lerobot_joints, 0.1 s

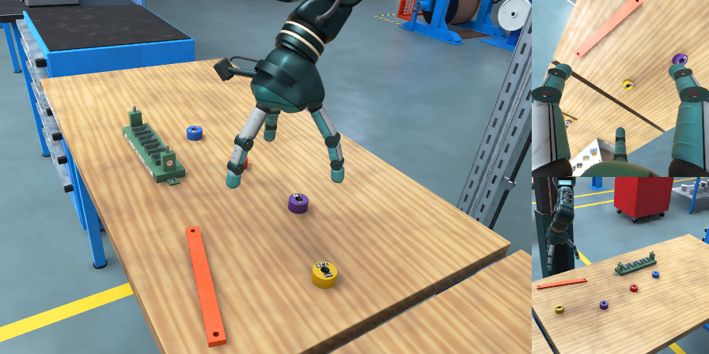R joints 36 77 3 -24 -112 -39, 486 -349 239, 0 0 -100, 100 0 0, 148, tips 0 -84 153, 73 42 153, -73 42 153. Torso joints 805. Base. Camera 106 -733 551, 57 62 -54, 76 -65 6
{"j1.pos": 35.9, "j2.pos": 77.5, "j3.pos": 2.5, "j4.pos": -23.9, "j5.pos": -112.3, "j6.pos": -38.6, "grip.pos": 100, "thumb_x.pos": 0.0, "thumb_y.pos": -84.2, "thumb_z.pos": 152.5, "index_x.pos": 72.7, "index_y.pos": 42.0, "index_z.pos": 152.6, "middle_x.pos": -72.7, "middle_y.pos": 42.0, "middle_z.pos": 152.6, "t1.pos": 804.6, "forward.pos": 0.0, "left.pos": 0.0, "turn_left.pos": 0.0}

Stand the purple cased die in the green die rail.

{"j1.pos": 35.6, "j2.pos": 77.1, "j3.pos": 3.3, "j4.pos": -24.0, "j5.pos": -112.9, "j6.pos": -38.5, "grip.pos": 100, "thumb_x.pos": 0.0, "thumb_y.pos": -84.1, "thumb_z.pos": 152.6, "index_x.pos": 72.7, "index_y.pos": 42.0, "index_z.pos": 152.6, "middle_x.pos": -72.7, "middle_y.pos": 42.0, "middle_z.pos": 152.6, "t1.pos": 804.6, "forward.pos": 15.4, "left.pos": 0.6, "turn_left.pos": 5.2}
